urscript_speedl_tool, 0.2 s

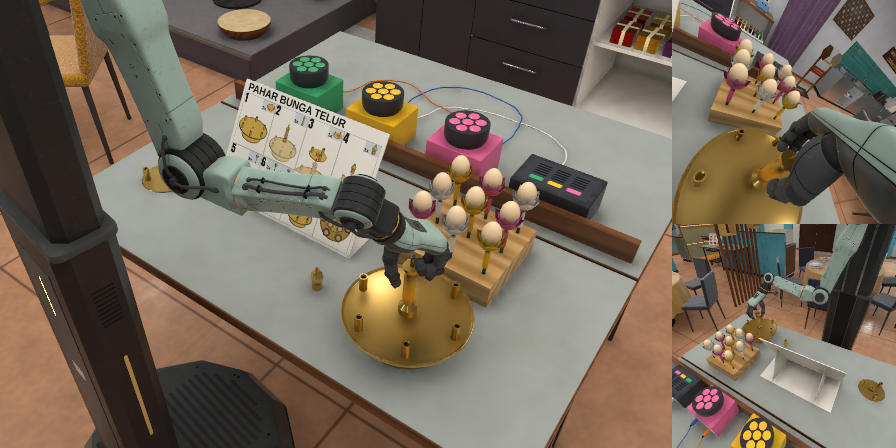R 142 882 866, 1 100 -1, 91 0 41, 46, tips 20 23 149, 30 89 150, 9 89 150, -14 49 79. Base. Camera 1060, 0 66 75, 100 0 0

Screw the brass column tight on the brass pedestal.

speedl(in_tool([0.000, 0.000, 0.000, 0.00, 0.03, -1.49]), a=5)
rq_move(152)
set_thumb([0.000, 0.000, 0.000])
set_index([0.000, 0.000, 0.000])
set_middle([0.000, 0.000, 0.000])
set_ring([0.000, 0.000, 0.000])
set_base([0.000, 0.000, 0.00])
